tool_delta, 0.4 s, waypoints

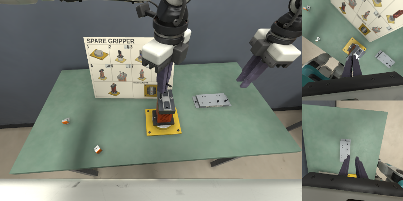R 351 347 338, 0 100 0, 0 0 -100, 22. L 37 306 271, -1 100 1, 63 0 77, 4. Base. Head 0 54. Camera 1359, 0 81 58, 100 0 0

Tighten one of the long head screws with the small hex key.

R500500500 L501498500499500600496 B500500500 E500500
